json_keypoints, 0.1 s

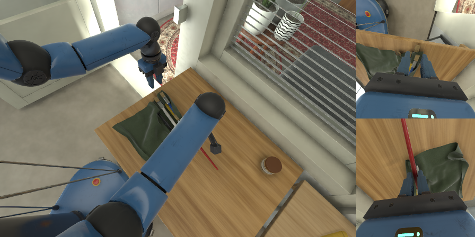R 519 -101 81, 1 4 -100, -100 7 0, 15. L 559 169 75, -1 -14 -99, 100 0 -1, 30. Base. Camera 293 -200 679, 35 27 -90, 76 -65 9
{"right": {"points": [518.7, -105.7, 201.2, 536.8, -102.1, 81.4, 501.8, -99.8, 81.3]}, "left": {"points": [560.2, 184.9, 193.6, 584.2, 168.5, 74.5, 534.7, 168.5, 74.8]}, "base": [0.0, 0.0, 0.000]}

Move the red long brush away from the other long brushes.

{"right": {"points": [523.1, -154.6, 200.9, 537.4, -150.4, 81.0, 510.1, -148.8, 80.9]}, "left": {"points": [560.3, 184.8, 193.5, 584.3, 168.6, 74.4, 534.8, 168.6, 74.8]}}
